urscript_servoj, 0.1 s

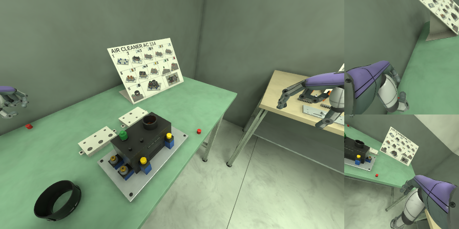R joints 113 91 -62 117 99 -71 1, 438 -348 1052, 0 0 -100, 90 44 0, 75, tips 15 2 124, 24 92 125, 6 91 125, -10 40 66. L joints 94 78 -52 69 85 -61 -5, 543 577 968, 2 0 -100, -99 -12 -2, 17, tips 17 -25 107, 17 -69 107, 6 -43 74, -10 -40 66. Torso joints 381. Base. Head 0 41. Camera 186 0 1268, 75 0 -66, 0 -100 0
servoj([1.9647, 1.5938, -1.0887, 2.0342, 1.7303, -1.2384, 0.0101]) # right
rq_move(57) # right
set_thumb([0.015, 0.002, 0.124]) # right
set_index([0.024, 0.092, 0.125]) # right
set_middle([0.006, 0.091, 0.125]) # right
set_ring([-0.010, 0.040, 0.066]) # right
servoj([1.6320, 1.3678, -0.9141, 1.2072, 1.4759, -1.0586, -0.0914]) # left
rq_move(210) # left
set_thumb([0.017, -0.025, 0.107]) # left
set_index([0.017, -0.069, 0.107]) # left
set_middle([0.006, -0.043, 0.074]) # left
set_ring([-0.010, -0.040, 0.066]) # left
set_torso([0.381])
set_base([0.000, 0.000, 0.0000])
set_head([0.0016, 0.7197])

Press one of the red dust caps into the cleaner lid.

servoj([1.9651, 1.5929, -1.0884, 2.0333, 1.7306, -1.2394, 0.0102]) # right
set_middle([0.006, 0.092, 0.125]) # right
servoj([1.6665, 1.2692, -0.9139, 0.9891, 1.3717, -1.0351, -0.0686]) # left
rq_move(209) # left
set_thumb([0.017, -0.024, 0.107]) # left
set_index([0.017, -0.070, 0.107]) # left
set_middle([0.006, -0.044, 0.075]) # left
set_ring([-0.010, -0.040, 0.067]) # left
